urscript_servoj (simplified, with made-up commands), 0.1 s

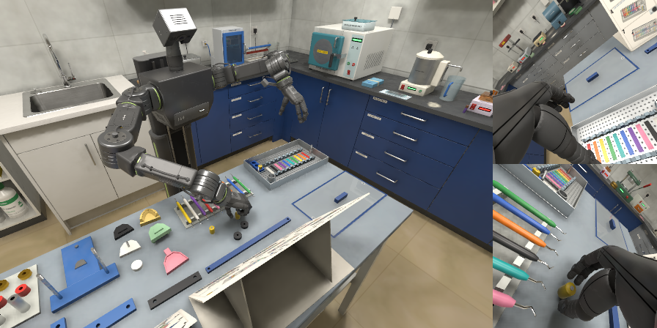R joints 86 44 -98 72 118 -51 -50, 606 -198 24, 0 0 -100, 41 91 0, 30, tips 13 18 105, 20 61 106, 5 61 106, -8 33 55, -18 32 50. L joints 109 51 -90 110 74 -81 61, 539 180 228, 0 0 -100, -100 0 0, 81, tips 13 10 103, 18 -89 104, 3 -90 105, -11 -90 102, -24 -88 86. Torso joints 681. Base. Camera 1005 -582 647, -55 59 -60, 73 68 0
right: servoj([1.4927, 0.7688, -1.7022, 1.2629, 2.0602, -0.8940, -0.8650])
right: rq_move(160)
right: set_thumb([0.013, 0.018, 0.105])
right: set_index([0.020, 0.061, 0.106])
right: set_middle([0.005, 0.061, 0.106])
right: set_ring([-0.008, 0.033, 0.055])
right: set_little([-0.018, 0.032, 0.050])
left: servoj([1.8994, 0.8855, -1.5698, 1.9247, 1.2940, -1.4124, 1.0612])
left: rq_move(0)
left: set_thumb([0.013, 0.010, 0.103])
left: set_index([0.018, -0.089, 0.104])
left: set_middle([0.003, -0.090, 0.105])
left: set_ring([-0.011, -0.090, 0.102])
left: set_little([-0.024, -0.088, 0.086])
set_torso([0.681])
set_base([0.000, 0.000, 0.0000])

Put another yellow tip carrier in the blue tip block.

right: servoj([1.4930, 0.7690, -1.7030, 1.2637, 2.0596, -0.8932, -0.8645])
right: rq_move(186)
right: set_thumb([0.013, 0.024, 0.105])
right: set_index([0.020, 0.053, 0.106])
right: set_middle([0.005, 0.055, 0.106])
